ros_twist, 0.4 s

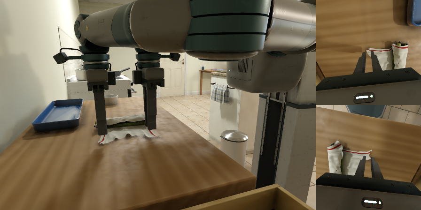R 508 214 45, 0 0 -100, -20 98 0, 20. L 645 235 46, 0 1 -100, 20 -98 -1, 20. Base. Camera 539 742 235, -10 -96 -24, -99 11 -2

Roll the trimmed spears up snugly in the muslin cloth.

right_twist: {linear: {x: 0.000, y: 0.001, z: -0.032}, angular: {x: 0.00, y: 0.00, z: 0.00}}
right_gripper: {position: 0.020}
left_twist: {linear: {x: 0.000, y: 0.001, z: -0.036}, angular: {x: 0.00, y: 0.00, z: 0.00}}
left_gripper: {position: 0.024}
cmd_vel: {linear: {x: 0.000, y: 0.000}, angular: {z: 0.000}}
